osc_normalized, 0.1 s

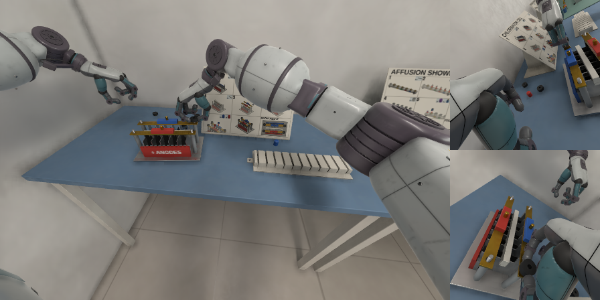R 709 342 113, 0 0 -100, -18 98 0, 9, tips 18 37 133, 31 79 135, 9 55 88. L 689 672 153, 11 -10 -99, -70 70 -14, 18, tips 25 -32 134, 25 -85 135, 9 -55 92. Camera 256 31 419, 71 28 -65, 37 -93 0

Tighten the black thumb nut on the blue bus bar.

[0.000, 0.001, 0.000, 0.000, 0.000, 0.000, 1.00, 0.000, 0.000, 0.000, -0.007, 0.001, 0.001, 0.000, 0.000, 0.000, -0.001, 0.001, 0.000, 0.000, 0.000, 0.000, 0.69, 0.000, 0.000, 0.000, 0.000, 0.000, 0.000, 0.000, 0.000, 0.000]
